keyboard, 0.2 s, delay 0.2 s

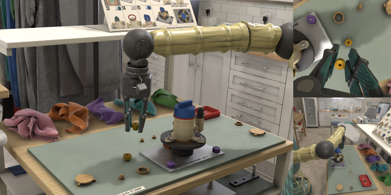R -19 410 1060, -1 100 1, -100 -1 9, 24. Camera 533, 1 30 95, 100 -3 0

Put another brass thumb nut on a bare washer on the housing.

> d34 r12 s6 q1 x8
